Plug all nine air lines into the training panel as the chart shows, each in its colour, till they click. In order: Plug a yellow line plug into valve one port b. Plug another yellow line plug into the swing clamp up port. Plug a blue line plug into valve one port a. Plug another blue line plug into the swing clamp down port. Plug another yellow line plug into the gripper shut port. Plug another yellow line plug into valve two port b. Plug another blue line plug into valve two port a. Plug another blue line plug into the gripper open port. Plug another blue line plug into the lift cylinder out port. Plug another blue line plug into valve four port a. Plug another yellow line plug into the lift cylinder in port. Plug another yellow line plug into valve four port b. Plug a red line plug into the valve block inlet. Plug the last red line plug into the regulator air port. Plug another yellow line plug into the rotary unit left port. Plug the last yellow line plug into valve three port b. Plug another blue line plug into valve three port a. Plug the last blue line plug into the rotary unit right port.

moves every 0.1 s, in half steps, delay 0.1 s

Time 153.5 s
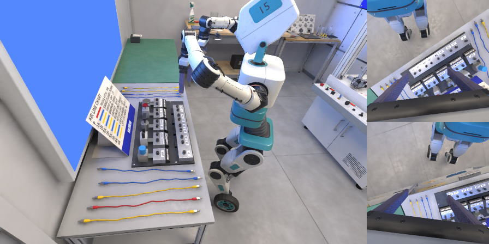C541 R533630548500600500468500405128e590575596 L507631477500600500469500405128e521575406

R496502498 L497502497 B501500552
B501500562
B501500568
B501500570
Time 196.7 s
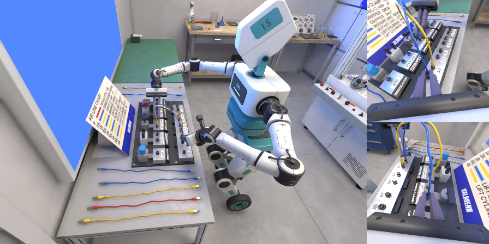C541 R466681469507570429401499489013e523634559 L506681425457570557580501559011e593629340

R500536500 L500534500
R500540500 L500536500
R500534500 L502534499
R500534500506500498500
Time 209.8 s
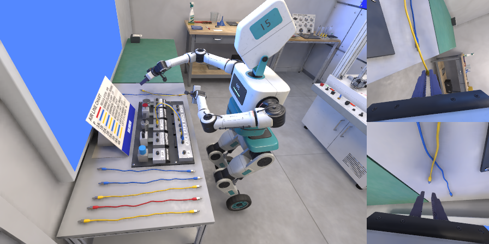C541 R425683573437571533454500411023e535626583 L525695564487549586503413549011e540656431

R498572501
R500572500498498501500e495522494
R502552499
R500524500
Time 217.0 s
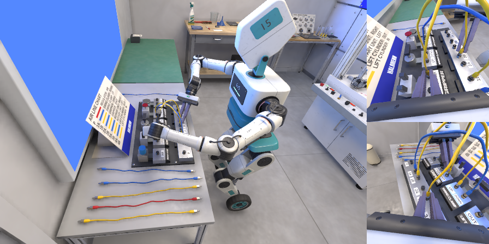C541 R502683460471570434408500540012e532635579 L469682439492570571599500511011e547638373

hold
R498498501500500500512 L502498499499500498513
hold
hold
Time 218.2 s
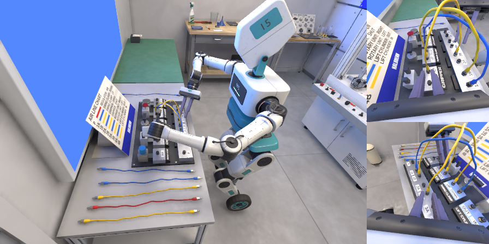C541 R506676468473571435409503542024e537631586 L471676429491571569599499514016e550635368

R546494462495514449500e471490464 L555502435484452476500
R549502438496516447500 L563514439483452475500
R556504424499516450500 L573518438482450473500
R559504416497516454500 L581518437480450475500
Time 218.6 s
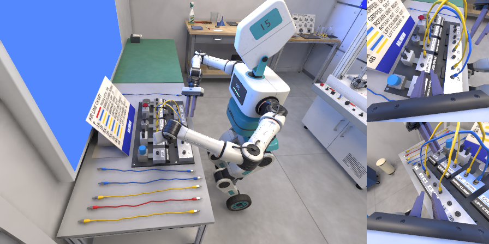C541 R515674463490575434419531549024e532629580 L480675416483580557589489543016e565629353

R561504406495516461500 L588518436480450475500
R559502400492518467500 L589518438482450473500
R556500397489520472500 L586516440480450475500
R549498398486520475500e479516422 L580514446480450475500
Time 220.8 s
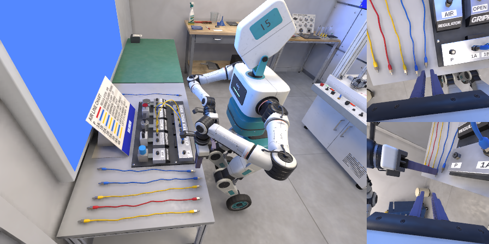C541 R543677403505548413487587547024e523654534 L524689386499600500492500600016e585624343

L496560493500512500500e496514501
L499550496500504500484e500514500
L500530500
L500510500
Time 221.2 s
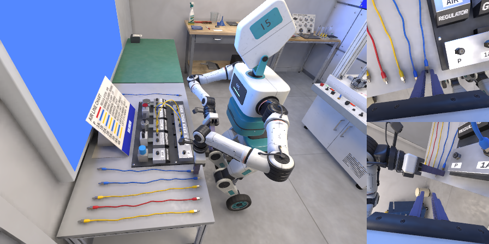C541 R543677403505548413487587547024e523654534 L523700385500600500499500600016e585626343

hold
hold
hold
L500496497502502499500
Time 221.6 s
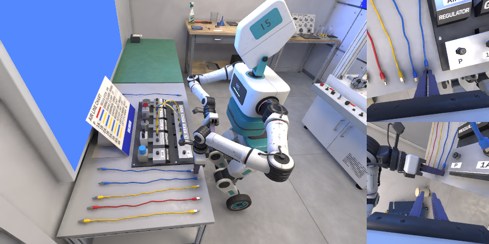C541 R543677403505548413487587547024e523654534 L523701385500600500499500600005e585627343

R502504496 L504478478510504494500
R504510489 L507460454519504488500
R507518478e503502479 L503460425529504485500
R507520472502500499500e503504470 L496468405534504484500
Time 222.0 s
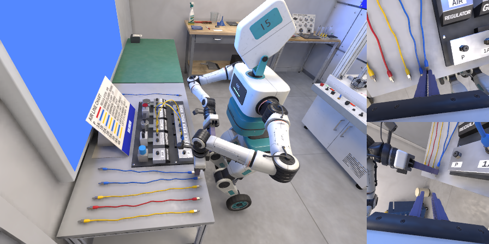C541 R544678402505548413487587547024e524654533 L524696380504600507501493600005e588626342

R508520466e506510465 L505478397536506490500
R508522464 L523484399536512498500
R508518461 L549492414535520509500
R505518461 L568502438533526519500
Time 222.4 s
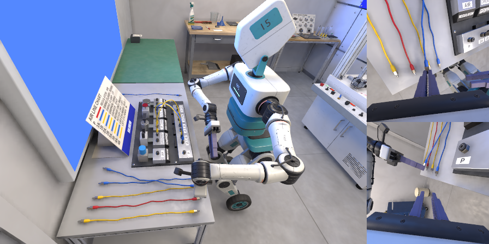C541 R546683393506549413488587548024e525656526 L527690356512592537507462592005e592627340

R501518462 L577510472529532527500
R498516464 L576518508526538533500
R496514469 L568526538520540535500
R495514473498500501500e506498476 L557528556518540535500
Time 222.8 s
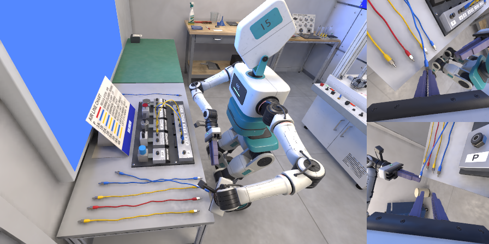C541 R546687385506549413488587548024e527658518 L543693353505584553539449577005e609629338

R494514476 L538526568515536532500
R494512478 L520524568513528526500
R497508487 L507514544506516513500
L500504516
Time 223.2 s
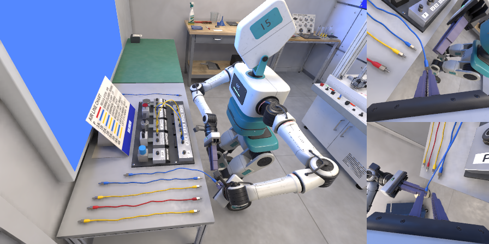C541 R545689380506549413487587548024e529658513 L551699365501580560565454560005e622628339

hold
L500500500501500502500
hold
hold
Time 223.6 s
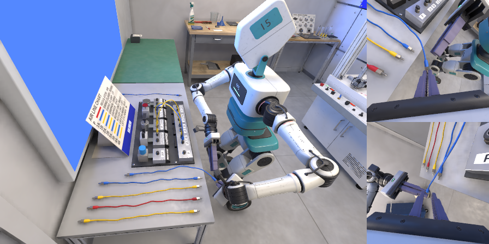C541 R545690380506548413487587547024e529658513 L551699367501579561567454558005e622628339

hold
hold
L500500497
hold
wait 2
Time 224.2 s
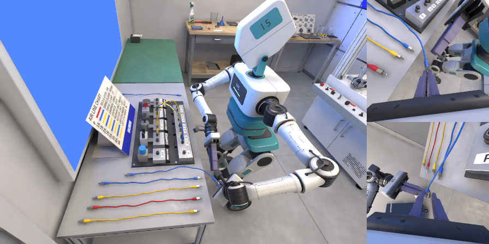C541 R545690380506548413487587547024e529658513 L551699367500579561567454558005e622628339

R503510479
R504518459
R503522452
R501522459
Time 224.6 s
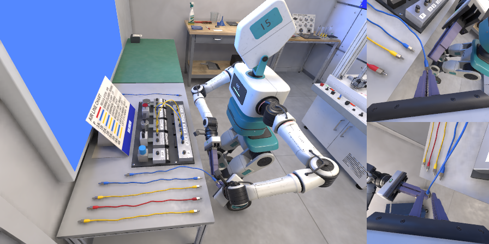C541 R545692374506549413487587548024e531659509 L551699367501579561567454558005e622628339

R500514476 L500500500
R501504492
hold
R500500500500500500475
hold
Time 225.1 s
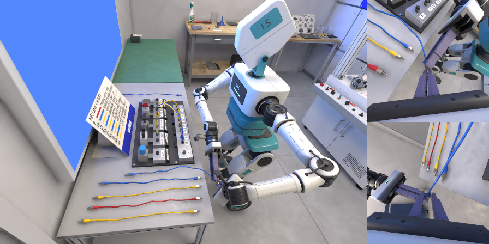C541 R545695369506548413487587547024e534659503 L551699367500579561567454558005e622628339

hold
hold
hold
R500498500
hold
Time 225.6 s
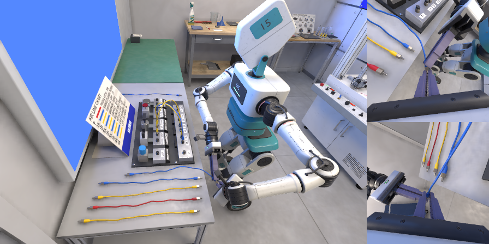C541 R545695369506549413487587548012e534659503 L551699367500579561567454558005e622628339

hold
L500502500500500500514
hold
hold
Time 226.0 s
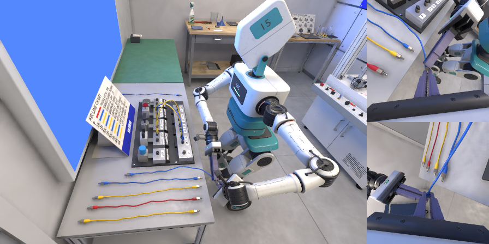C541 R545695370506549413487587548012e533659503 L551699367500579561567454558005e622628339

hold
L500500500
hold
L491488489495508504505
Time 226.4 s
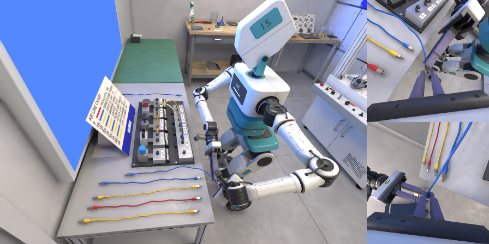C541 R545694369506548413487587547012e533659503 L551699367500579561567454558019e622628339

L473470473488522511500
L455464465479536519500
L444472470474546522500
L435480477474550525500
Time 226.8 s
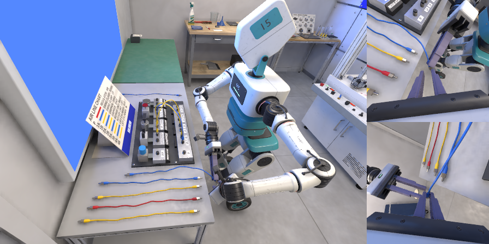C541 R545695369506548413487587547012e533659503 L545694362503584554579465551024e617628339

L432486483473552527500
L430488487473552527500
L427490493473550527500
Re500500500 L424492498473550527500e450488507
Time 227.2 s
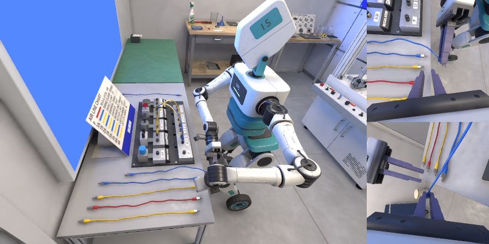C541 R545695369506548413487587548012e533659503 L531691358503594535597490520024e604628339

Re497494500 L421492501471550528500
L415490503471550528500
L412490509474550528500
L405488517474550528500
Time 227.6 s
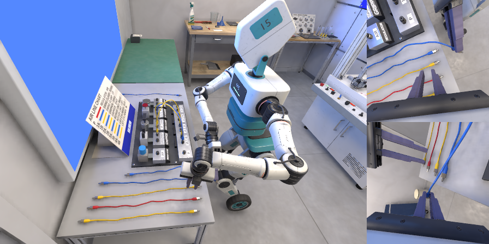C541 R545695369506548413487587547012e533659503 L513689358493599515598510482024e593626340

L399488522474548528500
L390486530474548528500
L386482537473550529500
L384480541473550529500
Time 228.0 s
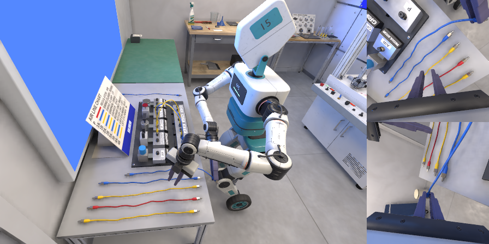C541 R545695369506548413487587547012e533658503 L494686362478598503583520449024e580626344

L383480542473548529500e443496532
L386482539474548531500e451498530
L393484536472548532500e462500526
L403490529471548531500
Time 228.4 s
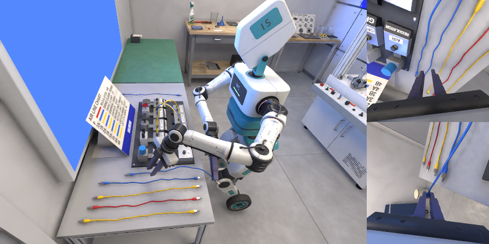C541 R545695369506548413487587547012e533658503 L465682372455589496548520415024e568625351

L411494523471548531500
L425504515474544528500
L441518509477538525500
L463518503485528519500
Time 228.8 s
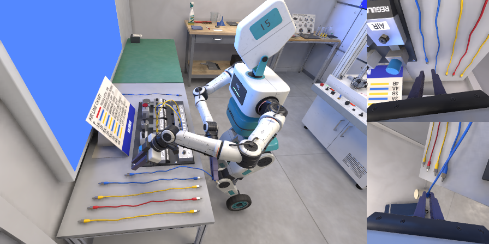C541 R545695369506549413487587548012e533659503 L446680377436576498511507401024e561628356

L486512499
L499504498500502503500
hold
hold
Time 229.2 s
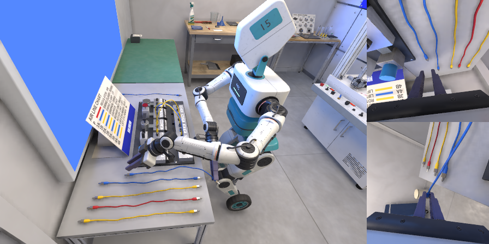C541 R545695369506548413487587547012e533659503 L441683378429571501498500400024e561630356

hold
L502534499500494500500
L499566498500490500500
L498578501500492500500
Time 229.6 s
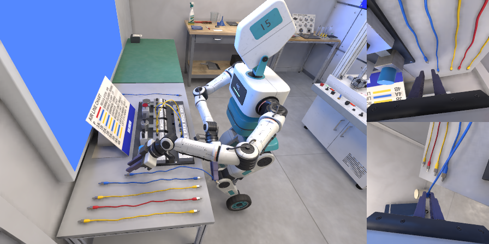C541 R545695370506548413487587547012e533659503 L441688377429571499501500400024e561631356

L500566500
L502540499
hold
hold
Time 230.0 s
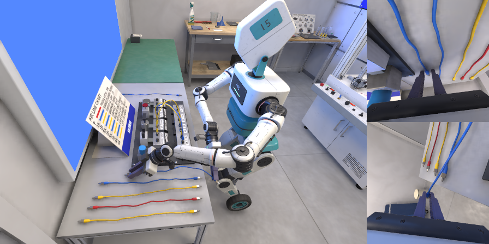C541 R545695369506548413487587547012e533659503 L441699377429571497504500400024e560637358

L500502500500500500493
hold
hold
L500502500500500500493
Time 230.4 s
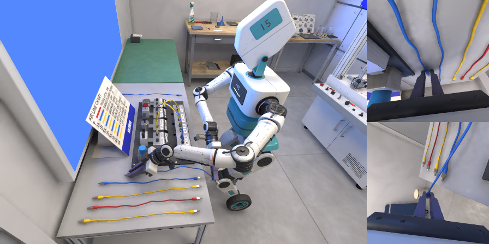C541 R545695369506548413487587547012e533659503 L441699377429570497504500400017e560637358

hold
L500502500500500500496
hold
L500502500502500499496
hold
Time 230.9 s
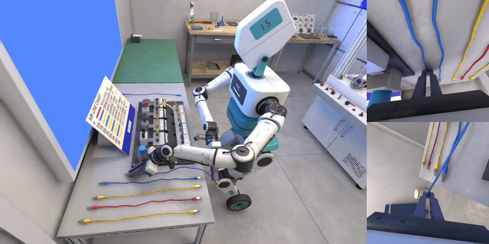C541 R545695369506548413487587547012e533659503 L441699377429570497504500400012e560637358

L500502500499500498500
hold
hold
R497464508504502505500 L514464504506494495500
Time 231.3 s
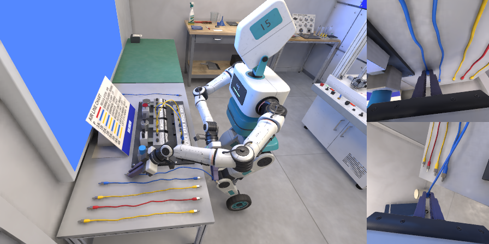C541 R545695370506548413487587547012e533659503 L441699377429571497504500400012e559637358

R492430518508502509500e478454506 L528428507515488490500
R482428543515504517500e468434518 L543420515526480485500
R472446565521506524500 L557440525537472475500
R464458583524506527500 L560456529541468471500
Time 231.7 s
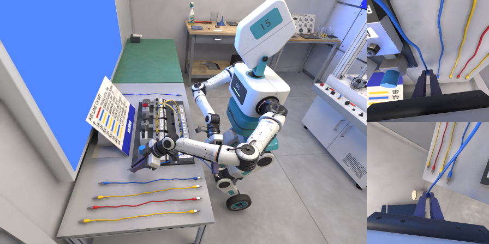C541 R543684374501554416482583553012e529650505 L447688379435576499513510401012e562631355

R463468594525506529500 L560464535544468472500
R461474604525506529500e473430551 L560470541544468472500
R460478609527508527500 L555472545544468469500
R459480614528508529500 L551472551543470467500
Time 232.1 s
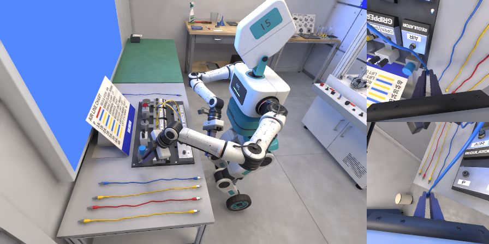C541 R536676391486565425470569565012e522637515 L459681385448585509537532413012e564627354

R457480612527508527500 L543470558542470466500
R458478609525508526500e494438553 L533470562539470466500
R455478603525508526500 L523468562539470466500
R453478592525508523500 L514468562538468464500
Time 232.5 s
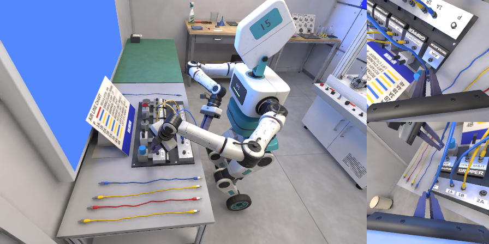C541 R526670418465573441461546580012e519624527 L470674398468590529568543441012e562625356

R452478582524508521500 L507468563535468461500
R453478571523508520500 L503470561534468462500
R454480562522508518500 L499472557534468462500
R453482552522508518500 L498478552534466462500
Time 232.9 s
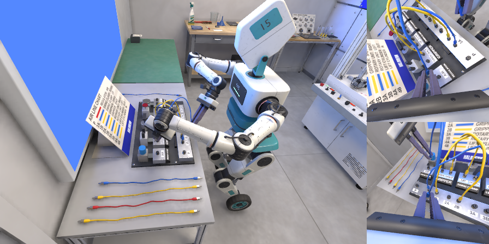C541 R517666435451574454460527587012e520614535 L472668411482587546588535467012e554624362

R453488547520508517500e508466506 L497486551532466464500
R455506540520508517500 L496502546531466465500
R460524530517506517500 L496522538530468468500
R476544516509504511500 L497546521520480480500
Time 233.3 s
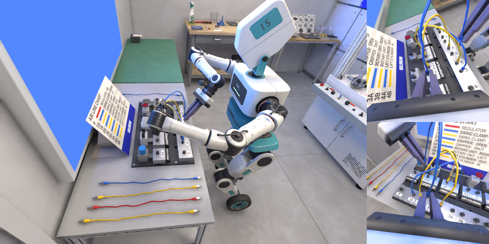C541 R506664447438572470463506593012e522608537 L471664423492576565600509501012e549626368

R494556505 L498556504
R501540502 L500538500
Le505500496
hold
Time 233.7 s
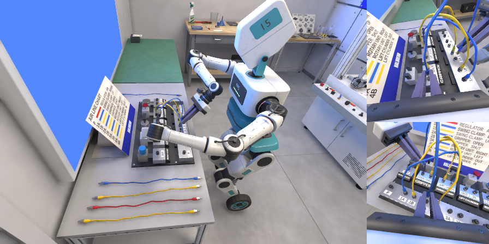C541 R503673449434570474464500593012e520612535 L471674426493570571599500510012e550633368

hold
R498520501 L498518501
R500538503 L497536503
R501536502 L497536503
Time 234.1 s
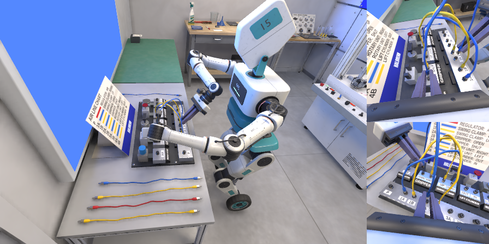C541 R503675449434571475464500593012e520613535 L471675426493571570599500510012e550633368

R500526500 L497522500500498500500
R500520500 L500518500
R502520499 L502520499
hold
